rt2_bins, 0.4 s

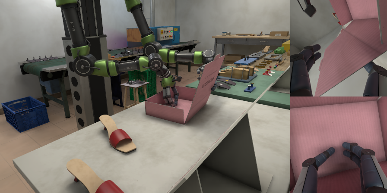R 473 40 822, 38 -18 -91, -9 -98 16, 19, tips 0 -18 145, 12 18 147, -12 18 146. L 610 126 945, 14 -99 -7, 57 14 -81, 90, tips 0 54 145, 12 -53 147, -12 -53 147. Base. Camera 924 -817 1213, -56 76 -34, 81 58 -4

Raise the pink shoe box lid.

0 128 128 128 128 128 128 180 128 127 128 128 128 128 128 128 128 113 128 128 134 108 119 76 128 128 128 128 128 128 128 128 128 128 128 128
